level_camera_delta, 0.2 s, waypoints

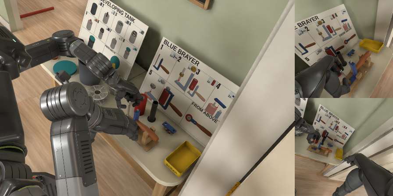R -18 579 397, 0 100 0, 89 0 46, 96, tips 15 -12 123, 21 106 124, 4 106 125, -13 107 122, -28 104 102. L 40 781 683, 11 95 -29, -93 0 -36, 13, tips 17 -27 106, 18 -67 108, 6 -43 72, -10 -40 63, -22 -40 57. Base. Camera 887, 11 72 69, 99 -15 0

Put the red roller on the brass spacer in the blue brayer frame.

R500500501499500500500t500500500i500500500m500500500r500500500 L502430501499500500501t500500500i500500500m500499502r500500502l501500502
